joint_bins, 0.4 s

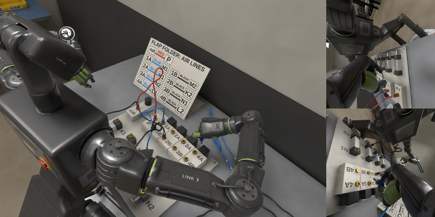R joints 77 69 -81 86 139 -91 -125, 408 -295 141, 17 42 -89, -69 70 20, 3, tips 18 34 106, 18 58 108, 6 45 63, -11 43 56, -22 42 51. L joints 89 87 -83 122 -38 82 52, 292 236 212, 31 -53 -79, 86 50 0, 13, tips 15 -27 124, 15 -67 125, 6 -44 74, -10 -41 66, -21 -39 60. Torso joints 418. Base. Camera -120 -462 826, 58 40 -71, 61 -79 6

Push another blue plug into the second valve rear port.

115 111 136 126 135 132 84 0 128 128 128 128 128 128 128 128 128 128 128 128 128 128 128 128 128 128 128 128 128 128 34 128 128 128 128 128 128 128 128 128 128 128 128 128 128 128 128 128 128 128
